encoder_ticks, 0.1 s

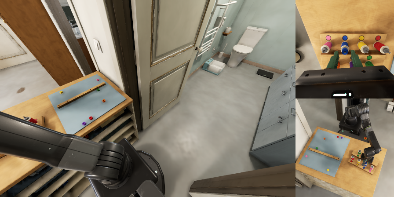R joints -39 48 50 0 82 42, 594 354 120, 0 0 -100, -5 -100 0, 35. Torso joints 396. Base. Head -45 48. Camera -112 -54 576, 47 -47 -74, -71 -71 0
1599,2592,2616,2047,2983,2528,35,396,0,0,2048,1535,2595

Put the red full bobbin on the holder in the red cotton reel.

1607,2559,2624,2047,3008,2520,35,396,0,0,2048,1535,2595
